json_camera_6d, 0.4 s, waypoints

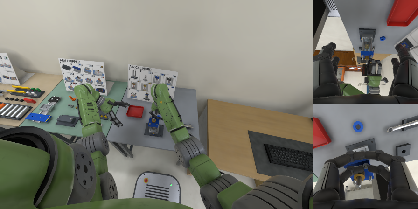R 15 80 787, 0 58 81, 92 32 -23, 0, tips 18 -6 129, 18 4 129, -18 12 132, -18 -12 131. L -217 66 738, 64 53 56, 15 -80 58, 126, tips 18 74 147, 18 -74 147, -18 -74 147, -18 74 147. Base. Camera 838, 0 -59 -81
{"right": {"position": [0.015, 0.080, 0.787], "rotation": [0.392, -0.747, 0.537, 0.920, 0.319, -0.229], "gripper": 0.000, "thumb": [0.018, -0.006, 0.129], "index": [0.018, 0.004, 0.129], "middle": [-0.018, 0.012, 0.132], "ring": [-0.018, -0.012, 0.131]}, "left": {"position": [-0.217, 0.066, 0.738], "rotation": [-0.756, 0.288, 0.587, 0.147, -0.801, 0.581], "gripper": 0.126, "thumb": [0.018, 0.074, 0.147], "index": [0.018, -0.074, 0.147], "middle": [-0.018, -0.074, 0.147], "ring": [-0.018, 0.074, 0.147]}, "base": [0.000, 0.000, 0.000]}

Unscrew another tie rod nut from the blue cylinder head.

{"right": {"position": [0.016, 0.079, 0.789], "rotation": [0.398, -0.746, 0.534, 0.917, 0.325, -0.231], "gripper": 0.016, "thumb": [0.018, -0.016, 0.131], "index": [0.018, 0.016, 0.131], "middle": [-0.018, 0.016, 0.131], "ring": [-0.018, -0.016, 0.130]}, "left": {"position": [-0.217, 0.066, 0.739], "rotation": [-0.757, 0.282, 0.589, 0.150, -0.803, 0.577], "gripper": 0.126, "thumb": [0.018, 0.074, 0.147], "index": [0.018, -0.074, 0.147], "middle": [-0.018, -0.074, 0.147], "ring": [-0.018, 0.074, 0.147]}, "base": [0.000, 0.000, 0.000]}
